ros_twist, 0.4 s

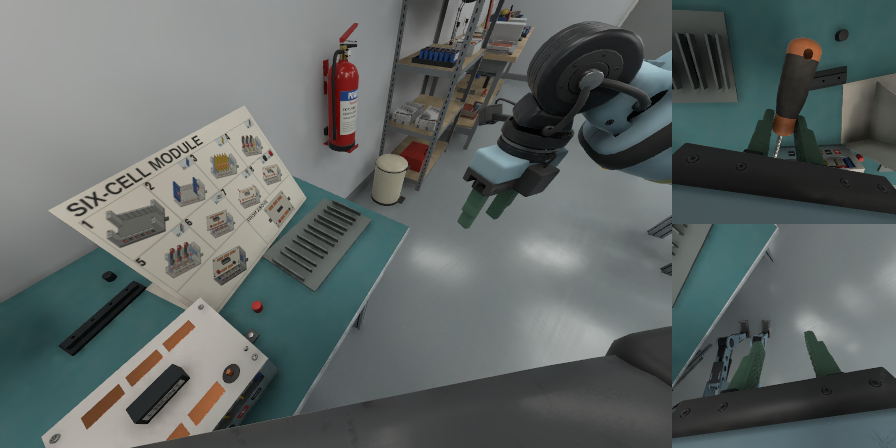R 416 -295 209, -1 -1 -100, 20 -98 0, 52. L 368 479 164, 5 -6 -100, 57 -82 8, 26. Base. Head -9 47. Camera 186 -12 477, 67 -10 -73, -15 -99 0

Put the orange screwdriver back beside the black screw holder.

right_twist: {linear: {x: 0.000, y: 0.000, z: 0.000}, angular: {x: 0.00, y: 0.00, z: 0.00}}
right_gripper: {position: 0.052}
left_twist: {linear: {x: 0.026, y: 0.096, z: -0.165}, angular: {x: 0.19, y: 0.04, z: 0.55}}
left_gripper: {position: 0.000}
cmd_vel: {linear: {x: 0.000, y: 0.000}, angular: {z: 0.000}}
head: {pan: 0.00, tilt: 0.00}
